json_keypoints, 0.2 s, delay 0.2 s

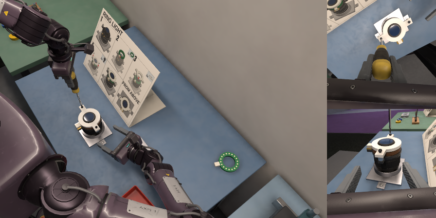R 329 -36 974, -8 97 -22, 100 8 0, 80. L 348 130 1158, 0 0 -100, -76 -65 0, 28. Base. Camera 73 -474 1937, 43 32 -85, 64 -77 4
{"right": {"points": [338.3, -153.1, 999.6, 279.0, -40.4, 973.6, 378.6, -32.3, 973.6]}, "left": {"points": [347.9, 130.6, 1278.1, 329.5, 114.4, 1158.2, 366.4, 145.9, 1158.1]}, "base": [0.0, 0.0, 0.000]}

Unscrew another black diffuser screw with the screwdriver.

{"right": {"points": [338.6, -153.2, 999.2, 279.3, -40.4, 973.3, 378.9, -32.3, 973.3]}, "left": {"points": [348.9, 130.0, 1276.9, 339.3, 131.9, 1156.9, 359.1, 129.0, 1156.9]}, "base": [0.0, -0.1, 0.000]}
